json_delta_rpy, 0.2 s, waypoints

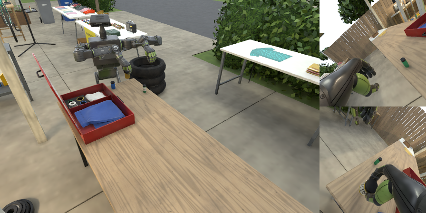R 401 121 119, 0 0 -100, 84 55 0, 37, tips 15 19 124, 23 72 125, 6 71 125, -10 42 56, -22 41 51. L 431 335 205, 34 5 -94, -92 -17 -34, 24, tips 15 -27 125, 21 -66 125, 4 -66 125, -12 -67 122, -28 -68 110. Base. Camera 2009 -193 890, -76 30 -58, 36 93 0

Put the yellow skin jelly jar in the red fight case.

{"right": {"position": {"x": 28.1, "y": -59.4, "z": 46.8}, "rotation": {"roll": -0.1, "pitch": 0.1, "yaw": -4.5}, "grip": 0.23, "thumb": {"thumb_x": 1.7, "thumb_y": 17.9, "thumb_z": -4.0}, "index": {"index_x": -1.0, "index_y": -9.9, "index_z": -1.9}, "middle": {"middle_x": 0.0, "middle_y": -7.9, "middle_z": -2.0}, "ring": {"ring_x": 0.0, "ring_y": 0.6, "ring_z": -0.2}, "little": {"little_x": 1.0, "little_y": -1.6, "little_z": 1.4}}, "left": {"position": {"x": 0.0, "y": 0.1, "z": -0.2}, "thumb": {"thumb_x": 0.0, "thumb_y": -0.1, "thumb_z": 0.0}, "index": {"index_x": 0.0, "index_y": -0.5, "index_z": -0.6}, "middle": {"middle_x": 0.0, "middle_y": -0.1, "middle_z": 0.0}, "ring": {"ring_x": 0.0, "ring_y": -0.2, "ring_z": 0.1}, "little": {"little_x": 0.0, "little_y": -0.2, "little_z": 0.0}}, "base": {"forward": 0.3, "left": -0.5, "turn_left": 0.1}}
